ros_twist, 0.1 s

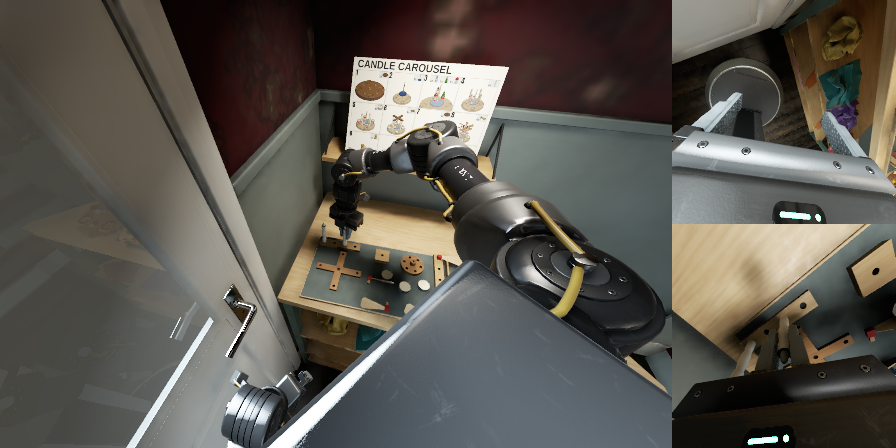R 546 -432 85, 0 0 -100, -97 -25 0, 15. L 253 -19 60, 13 -22 -97, 7 -97 23, 110. Base. Head -38 47. Camera 114 -50 749, 54 -42 -73, -62 -79 0

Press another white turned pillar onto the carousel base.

right_twist: {linear: {x: -0.002, y: 0.002, z: 0.077}, angular: {x: 0.00, y: 0.00, z: 0.00}}
right_gripper: {position: 0.000}
left_twist: {linear: {x: 0.000, y: 0.000, z: 0.000}, angular: {x: 0.00, y: 0.00, z: 0.00}}
left_gripper: {position: 0.110}
cmd_vel: {linear: {x: 0.000, y: 0.000}, angular: {z: 0.00}}
head: {pan: 0.00, tilt: 0.00}
